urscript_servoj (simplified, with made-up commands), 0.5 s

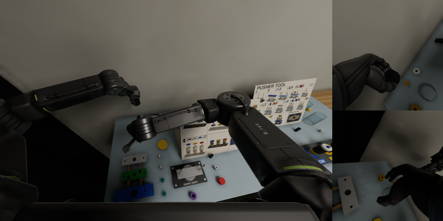R joints 77 6 -99 112 40 -71 71, 374 145 165, -1 -1 -100, 73 69 -1, 51, tips 12 7 104, 20 71 105, 5 71 105, -9 33 56, -18 33 50. L joints 83 51 -87 112 56 -67 59, 546 161 237, -3 -4 -100, -99 14 2, 31, tips 13 -16 104, 20 -60 105, 5 -59 105, -9 -35 47, -18 -35 43. Torso joints 837. Base. Head 0 50. Camera 132 2 652, 64 0 -77, 0 -100 0
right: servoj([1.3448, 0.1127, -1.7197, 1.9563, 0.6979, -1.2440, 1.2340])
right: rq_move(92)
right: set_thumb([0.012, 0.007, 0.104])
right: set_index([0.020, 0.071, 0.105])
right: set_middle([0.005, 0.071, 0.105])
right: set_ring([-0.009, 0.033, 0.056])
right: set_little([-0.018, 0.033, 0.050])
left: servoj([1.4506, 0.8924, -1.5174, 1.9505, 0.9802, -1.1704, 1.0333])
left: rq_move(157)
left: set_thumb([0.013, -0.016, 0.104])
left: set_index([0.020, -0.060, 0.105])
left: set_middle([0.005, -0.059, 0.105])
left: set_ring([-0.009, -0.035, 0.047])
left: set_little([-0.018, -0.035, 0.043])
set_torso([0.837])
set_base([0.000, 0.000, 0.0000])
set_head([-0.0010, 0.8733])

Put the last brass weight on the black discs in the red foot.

right: servoj([1.3086, -0.1337, -1.6601, 1.4268, 0.7482, -1.1394, 1.1100])
right: set_ring([-0.009, 0.034, 0.055])
left: servoj([1.8068, 1.0324, -1.6769, 2.0758, 1.1088, -1.3748, 1.2547])
left: rq_move(204)
left: set_thumb([0.014, -0.031, 0.102])
left: set_index([0.019, -0.052, 0.103])
left: set_middle([0.005, -0.053, 0.103])
left: set_ring([-0.008, -0.035, 0.047])
left: set_little([-0.018, -0.034, 0.044])
